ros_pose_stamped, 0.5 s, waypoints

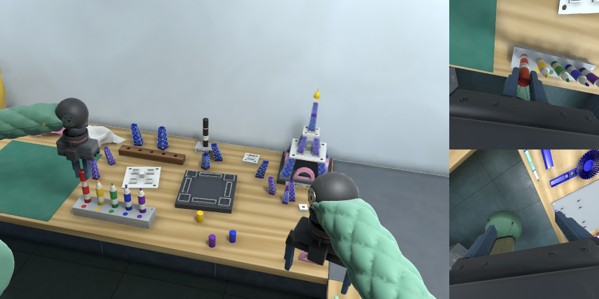R 537 -441 1049, 0 0 -100, 0 -100 0, 110. L 651 323 938, 0 0 -100, 27 -96 0, 20. Base. Camera -110 -560 1767, 74 39 -55, 48 -87 3
right_pose: {position: {x: 0.5366, y: -0.4412, z: 1.0493}, orientation: {x: -1.000, y: 0.000, z: 0.001, w: 0.001}}
right_gripper: {position: 0.1100}
left_pose: {position: {x: 0.6510, y: 0.3232, z: 0.9385}, orientation: {x: 0.990, y: 0.138, z: 0.000, w: 0.000}}
left_gripper: {position: 0.0199}
base: {forward: 0.0000, left: 0.0000, turn_left: 0.000}

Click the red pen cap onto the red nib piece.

right_pose: {position: {x: 0.5357, y: -0.4417, z: 1.0492}, orientation: {x: -1.000, y: 0.000, z: 0.001, w: 0.001}}
left_pose: {position: {x: 0.6506, y: 0.3223, z: 0.9129}, orientation: {x: 0.990, y: 0.138, z: 0.000, w: 0.000}}
left_gripper: {position: 0.0001}
